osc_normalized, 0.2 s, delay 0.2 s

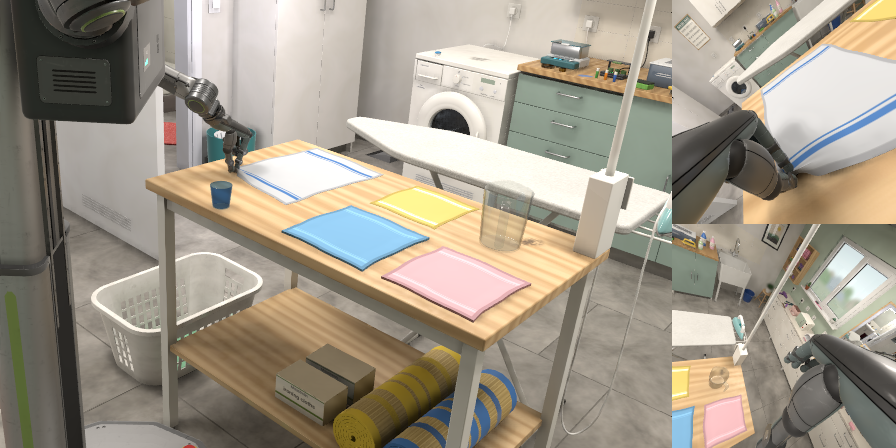R 707 68 1697, 0 0 -100, 100 0 0, 114, tips 18 -13 147, 25 124 148, 5 125 149, -15 125 145, -33 123 122. L 265 675 879, 0 0 -100, -73 -69 0, 0, tips 17 -36 150, 21 -54 147, 8 -52 88, -12 -48 79, -25 -47 71. Camera 369 -1371 1618, 9 91 -41, 100 -7 7

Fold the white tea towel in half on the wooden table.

[-0.001, 0.001, 0.002, 0.000, 0.000, 0.000, -1.00, 0.000, 0.000, 0.000, 0.000, 0.000, 0.000, 0.000, 0.000, 0.000, 0.000, 0.000, 0.000, 0.000, 0.000, 0.000, 0.019, -0.046, 0.158, 0.101, 0.061, -0.081, 1.00, 0.017, -0.182, -0.075, 0.029, 0.170, -0.090, 0.002, 0.001, -0.029, 0.001, -0.001, -0.028, -0.004, -0.003, -0.019]
